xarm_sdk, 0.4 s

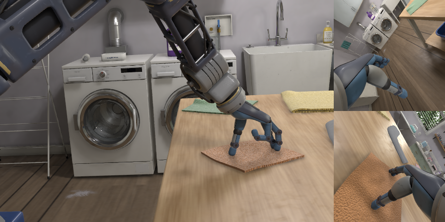R 650 -584 14, 0 -1 -100, 29 -96 1, 81, tips 13 -11 103, 20 89 104, 5 89 105, -9 34 56. L 641 -41 215, 0 0 -100, -100 0 0, 81, tips 13 10 103, 18 -89 104, 3 -89 105, -11 -90 102. Camera -290 -481 318, 97 9 -22, 7 -100 -6
right.set_servo_cartesian([650.4, -584.4, 13.7, 179.3, 0.2, 17.0])
right.set_gripper_position(850)
right.move_thumb(12.6, -10.8, 103.1)
right.move_index(19.7, 88.9, 104.3)
right.move_middle(5.3, 89.4, 104.9)
right.move_ring(-8.6, 33.8, 55.7)
left.set_servo_cartesian([641.0, -40.5, 215.2, 179.9, 0.0, -90.0])
left.set_gripper_position(850)
left.move_thumb(12.6, 10.3, 103.3)
left.move_index(17.8, -89.0, 104.3)
left.move_middle(3.4, -89.5, 105.3)
left.move_ring(-10.6, -90.1, 102.1)

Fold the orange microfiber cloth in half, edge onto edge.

right.set_servo_cartesian([648.3, -563.4, 12.9, 179.9, 0.1, 11.6])
right.move_thumb(12.5, -10.3, 103.3)
right.move_index(19.2, 89.0, 104.3)
right.move_middle(5.5, 89.6, 105.3)
right.move_ring(-8.7, 33.7, 56.1)
left.set_servo_cartesian([641.2, -40.5, 215.2, 179.9, 0.0, -90.0])
